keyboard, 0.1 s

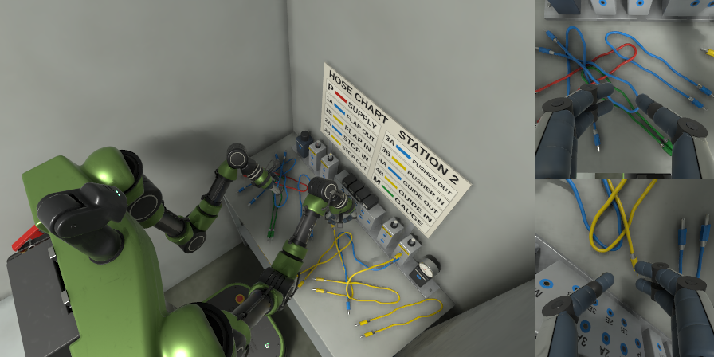R 152 1185 535, 0 100 0, -99 0 11, 24, tips 0 -21 145, 12 20 147, -12 20 147. L -76 1135 671, 39 88 26, 48 4 -88, 25, tips 0 21 145, 12 -21 147, -12 -21 147. Base. Camera 1277, -8 85 52, 100 10 0

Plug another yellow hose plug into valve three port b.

R> a3 f8 w4 q3 x1 L> x1
